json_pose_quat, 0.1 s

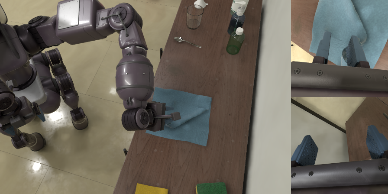R 587 75 955, 0 0 -100, 0 100 0, 94. L 756 526 876, -10 75 -66, 66 -45 -60, 33. Camera 1108 295 1691, -48 20 -85, 47 88 -5
{"right": {"position": [0.587, 0.075, 0.955], "rotation": [0.000, 0.001, 1.000, 0.002], "gripper": 0.094}, "left": {"position": [0.756, 0.526, 0.876], "rotation": [0.400, -0.844, -0.342, -0.103], "gripper": 0.033}}

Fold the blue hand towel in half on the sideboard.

{"left": {"position": [0.746, 0.539, 0.883], "rotation": [0.360, -0.831, -0.405, -0.128]}}
